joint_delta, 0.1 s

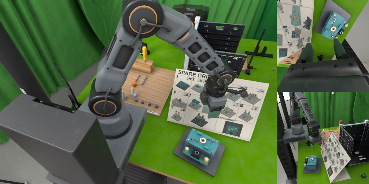R joints 64 21 117 0 40 2, 234 -363 262, 1 -3 -100, -91 -41 0, 60. Torso joints 592. Base. Camera -291 -300 851, 63 31 -71, 37 -93 -7

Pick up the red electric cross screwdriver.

R428453568503473520500 B500500500
